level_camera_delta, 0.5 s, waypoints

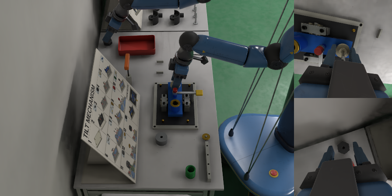R -231 1231 1532, -49 87 9, 18 0 98, 56. L 67 1225 1203, -22 98 1, 4 0 100, 40. Base. Camera 1286, -3 74 68, 100 4 0

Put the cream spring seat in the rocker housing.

R500500500 L501505500500500500515 B500500500
